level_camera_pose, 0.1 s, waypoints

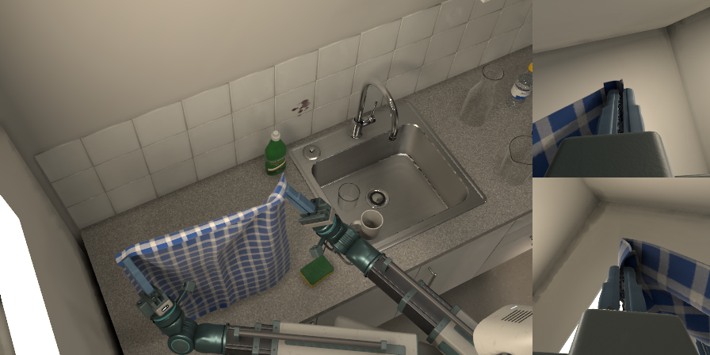R 38 1185 701, -62 -77 14, -75 64 17, 2. L -316 1187 526, -45 -77 46, 54 -64 -54, 3. Camera 2710, -1 85 53, 100 1 0
R509796425438423514425564517002 L421797381455423546554436446003

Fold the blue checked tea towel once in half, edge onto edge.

R509796425437423514425564517002 L421797381454424546554435446003
